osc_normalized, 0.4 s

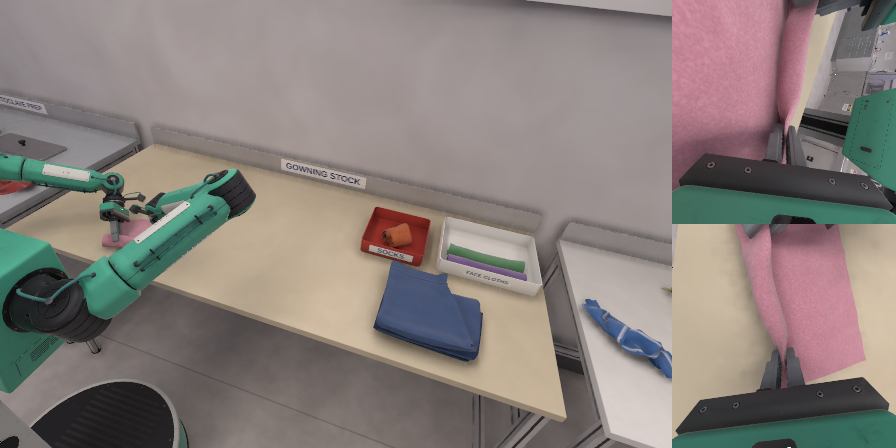R 535 -54 25, 19 32 -93, 92 27 28, 9. L 484 103 27, -67 -46 -59, -59 -17 79, 7. Base. Camera -225 -852 901, 76 18 -62, 28 -96 7

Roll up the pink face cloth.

[0.000, 0.000, 0.000, 0.000, 0.000, 0.000, 0.88, -0.046, -0.011, 0.057, 0.000, 0.000, 0.000, 0.39, 0.000, 0.000, 0.000]
